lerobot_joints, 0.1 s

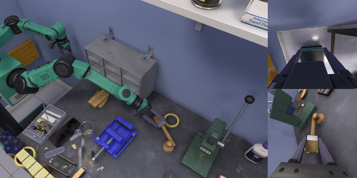R joints -43 143 -53 70 136 -7 -47, 330 -824 807, 17 -80 -57, -51 43 -75, 41. L joints 98 14 -88 97 98 -93 84, 434 -43 724, 0 0 -100, 0 -100 0, 80. Torso joints 481. Camera -156 -1008 1704, 51 35 -79, 58 -81 1
{"right_j1.pos": -43.5, "right_j2.pos": 142.5, "right_j3.pos": -52.5, "right_j4.pos": 70.2, "right_j5.pos": 136.2, "right_j6.pos": -7.2, "right_j7.pos": -46.8, "right_grip.pos": 51, "left_j1.pos": 97.5, "left_j2.pos": 13.9, "left_j3.pos": -88.2, "left_j4.pos": 97.3, "left_j5.pos": 97.7, "left_j6.pos": -92.7, "left_j7.pos": 83.7, "left_grip.pos": 100, "t1.pos": 481.4}

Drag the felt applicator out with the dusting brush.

{"right_j1.pos": -43.5, "right_j2.pos": 142.7, "right_j3.pos": -52.6, "right_j4.pos": 70.2, "right_j5.pos": 136.2, "right_j6.pos": -7.0, "right_j7.pos": -46.8, "right_grip.pos": 39, "left_j1.pos": 97.5, "left_j2.pos": 13.9, "left_j3.pos": -88.1, "left_j4.pos": 97.4, "left_j5.pos": 97.7, "left_j6.pos": -92.7, "left_j7.pos": 83.7, "left_grip.pos": 100, "t1.pos": 481.3}
